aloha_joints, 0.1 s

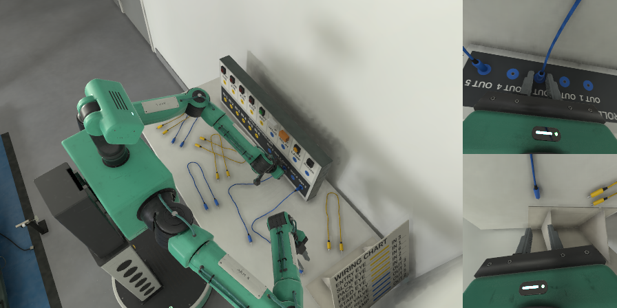R joints 78 83 -108 126 40 -94 133, 405 -543 916, 10 -64 -77, 99 16 -1, 33. L joints 80 -8 -111 70 42 -64 93, 663 -182 871, 64 -8 -77, 13 99 0, 27. Torso joints 689. Base. Camera -26 -627 2127, 37 43 -82, 77 -64 0
[1.388, -0.145, -1.935, 1.228, 0.739, -1.109, 1.615, 0.24, 1.362, 1.442, -1.884, 2.193, 0.694, -1.643, 2.320, 0.30, 0.689, 0.000, 0.000, 0.000]

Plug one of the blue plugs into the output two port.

[1.394, -0.140, -1.931, 1.242, 0.741, -1.117, 1.618, 0.24, 1.362, 1.442, -1.884, 2.193, 0.694, -1.643, 2.320, 0.30, 0.689, 0.000, 0.000, 0.000]
